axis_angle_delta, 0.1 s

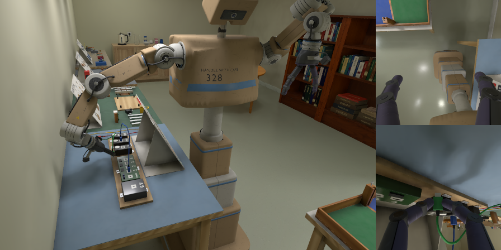R -46 -531 45, -40 57 -72, -81 -58 0, 13, tips 0 -16 146, 0 14 146. L 380 152 450, 0 0 -100, 0 -100 0, 126, tips 0 75 146, 0 -74 147. Base. Camera 1049 -574 705, -84 34 -43, 36 93 4

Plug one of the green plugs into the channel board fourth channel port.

right position: -0.1 0.0 0.1; rotation: -0.61 0.63 0.48 0.1; gripper: 0.0; thumb: 0.0 0.7 -0.2; index: 0.0 -0.8 -0.3
left position: 0.0 0.0 0.0; rotation: -0.76 -0.65 0.06 0.1
base: 0.0 0.0 0.0
